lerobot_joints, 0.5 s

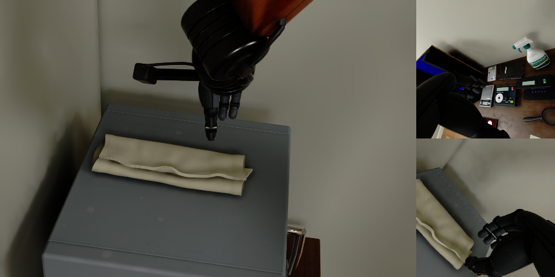R joints 16 32 -37 103 132 -47 -54, 267 -577 436, -2 -1 -100, -71 -70 2, 31, tips 13 17 105, 18 61 105, 3 61 105, -10 61 102. L joints -39 38 -15 112 -80 23 96, 497 -13 496, 0 0 -100, -100 0 0, 81, tips 13 10 103, 18 -89 104, 3 -89 105, -11 -90 102. Torso joints 435. Camera 723 -61 935, -52 -60 -61, -79 61 7
{"right_j1.pos": 16.2, "right_j2.pos": 31.6, "right_j3.pos": -37.4, "right_j4.pos": 102.9, "right_j5.pos": 131.7, "right_j6.pos": -47.2, "right_j7.pos": -53.6, "right_grip.pos": 38, "right_thumb_x.pos": 12.6, "right_thumb_y.pos": 17.4, "right_thumb_z.pos": 104.5, "right_index_x.pos": 17.9, "right_index_y.pos": 61.0, "right_index_z.pos": 105.5, "right_middle_x.pos": 3.1, "right_middle_y.pos": 60.9, "right_middle_z.pos": 105.4, "right_ring_x.pos": -10.4, "right_ring_y.pos": 61.3, "right_ring_z.pos": 102.1, "left_j1.pos": -39.2, "left_j2.pos": 38.2, "left_j3.pos": -15.1, "left_j4.pos": 112.2, "left_j5.pos": -80.1, "left_j6.pos": 23.4, "left_j7.pos": 96.4, "left_grip.pos": 100, "left_thumb_x.pos": 12.6, "left_thumb_y.pos": 10.3, "left_thumb_z.pos": 103.3, "left_index_x.pos": 17.8, "left_index_y.pos": -89.0, "left_index_z.pos": 104.3, "left_middle_x.pos": 3.4, "left_middle_y.pos": -89.5, "left_middle_z.pos": 105.3, "left_ring_x.pos": -10.6, "left_ring_y.pos": -90.1, "left_ring_z.pos": 102.1, "t1.pos": 434.9}

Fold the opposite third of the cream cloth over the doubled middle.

{"right_j1.pos": 13.0, "right_j2.pos": 28.2, "right_j3.pos": -38.4, "right_j4.pos": 107.5, "right_j5.pos": 129.4, "right_j6.pos": -48.4, "right_j7.pos": -51.1, "right_grip.pos": 38, "right_thumb_x.pos": 12.9, "right_thumb_y.pos": 17.4, "right_thumb_z.pos": 104.5, "right_index_x.pos": 17.9, "right_index_y.pos": 61.0, "right_index_z.pos": 105.5, "right_middle_x.pos": 3.8, "right_middle_y.pos": 60.6, "right_middle_z.pos": 105.3, "right_ring_x.pos": -10.4, "right_ring_y.pos": 61.4, "right_ring_z.pos": 102.1, "left_j1.pos": -39.2, "left_j2.pos": 38.0, "left_j3.pos": -15.2, "left_j4.pos": 112.3, "left_j5.pos": -80.3, "left_j6.pos": 23.3, "left_j7.pos": 96.5, "left_grip.pos": 100, "left_thumb_x.pos": 12.6, "left_thumb_y.pos": 10.3, "left_thumb_z.pos": 103.3, "left_index_x.pos": 17.8, "left_index_y.pos": -89.0, "left_index_z.pos": 104.3, "left_middle_x.pos": 3.4, "left_middle_y.pos": -89.5, "left_middle_z.pos": 105.3, "left_ring_x.pos": -10.6, "left_ring_y.pos": -90.1, "left_ring_z.pos": 102.1, "t1.pos": 434.8}
